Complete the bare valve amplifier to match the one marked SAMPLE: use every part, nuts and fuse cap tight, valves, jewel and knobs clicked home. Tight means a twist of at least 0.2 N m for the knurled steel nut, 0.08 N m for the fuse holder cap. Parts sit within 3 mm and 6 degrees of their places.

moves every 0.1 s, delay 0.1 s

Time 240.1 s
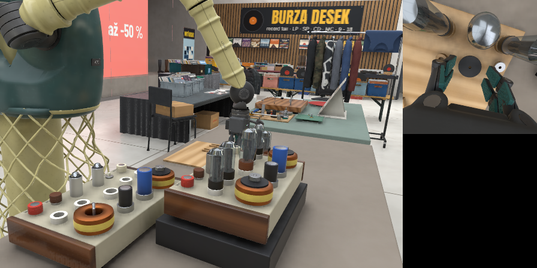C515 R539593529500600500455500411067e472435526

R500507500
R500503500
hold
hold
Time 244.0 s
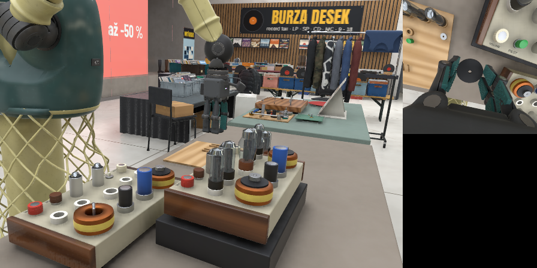C515 R512556487500600500455501411053e444400497

R471500453
R471500453
R471499453
R471499453
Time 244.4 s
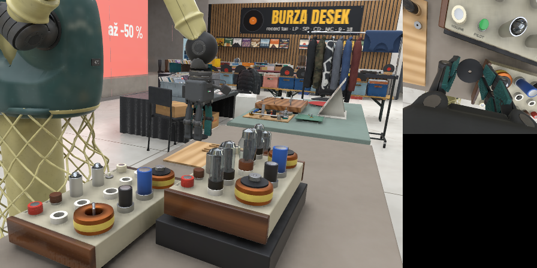C515 R499556467500600500455501411053e435398482

R470499452
R471499454
R471498454
R471498454
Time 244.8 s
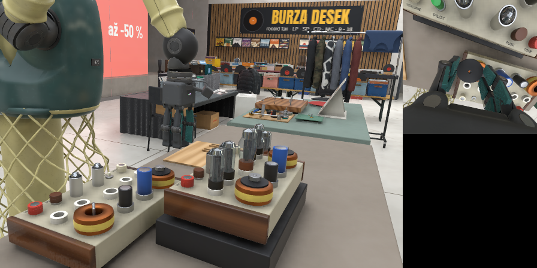C515 R486556447500600501455501411053e425397468

R471499454
R471499453e472503469
R472498454
R472499454
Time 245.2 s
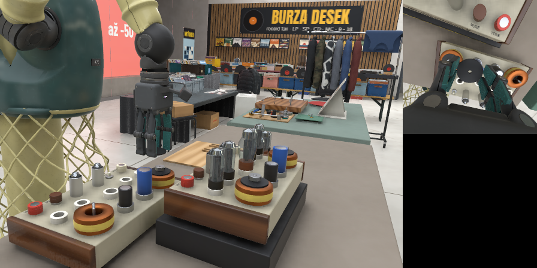C515 R473556427500600500455500411053e413397455

R472500454
R473500456
R475502459
R479506464
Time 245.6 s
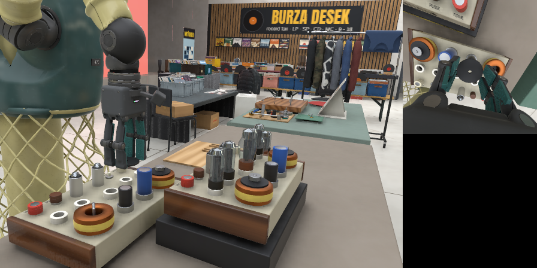C515 R460556407500600501455501411053e401400444

R482511470
R485516477
R489518484
R493517491
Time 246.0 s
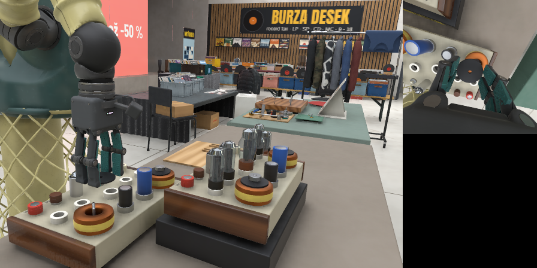C515 R452560394500600501455501411053e395405436

R496515495
R499511498
R500507500
hold
